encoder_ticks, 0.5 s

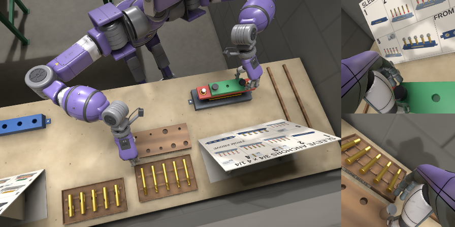R joints 145 82 -104 119 -116 75 -120, 503 -373 82, 0 0 -100, 94 -35 0, 41, tips 15 19 124, 24 75 125, 6 75 125, -10 40 66. L joints 150 53 -101 121 73 -83 79, 519 171 139, 0 0 -100, -99 -17 0, 42, tips 15 -19 124, 24 -76 126, 6 -76 126, -10 -40 66. Torso joints 325. Base. Camera 657 -340 920, -23 21 -95, 56 82 4
3694,2980,865,3398,733,2902,679,41,15,19,124,24,75,125,6,75,125,-10,40,66,3754,2646,901,3423,2880,1107,2946,42,15,-19,124,24,-76,126,6,-76,126,-10,-40,66,325,0,0,2048

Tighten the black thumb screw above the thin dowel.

3695,2980,866,3398,735,2903,678,42,15,19,124,24,75,125,6,75,125,-10,40,65,3773,2424,841,3249,3021,802,3529,42,15,-18,124,24,-76,126,6,-76,126,-10,-40,65,323,0,0,2048
